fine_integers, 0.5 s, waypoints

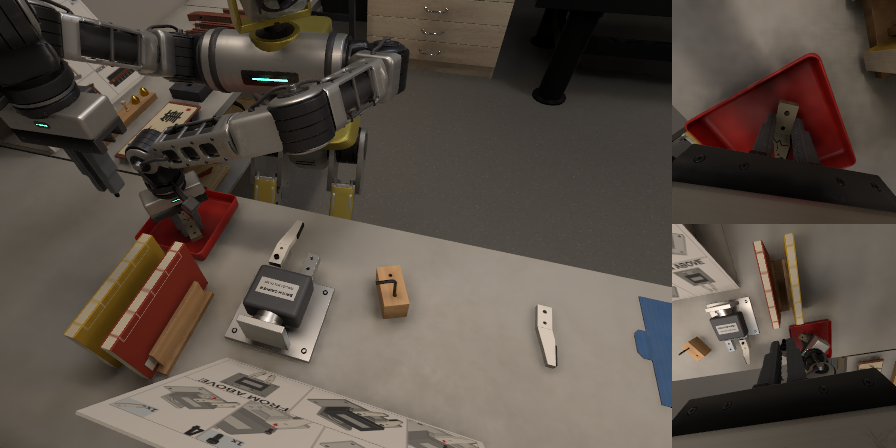R 477 -105 303, 0 0 -100, -7 -100 0, 9. L 333 -154 21, 0 0 -100, 68 -74 0, 23. Base. Camera 774 269 638, -62 -14 -77, -18 98 -4
47697,-10549,30346,31381,-1160,-65,875,33281,-15419,2133,-29274,-11393,4,2270,0,0,0

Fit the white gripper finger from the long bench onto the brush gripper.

47668,-10538,30365,31381,-1161,-66,0,33303,-15431,3225,-29272,-11390,-5,3771,6,3,0
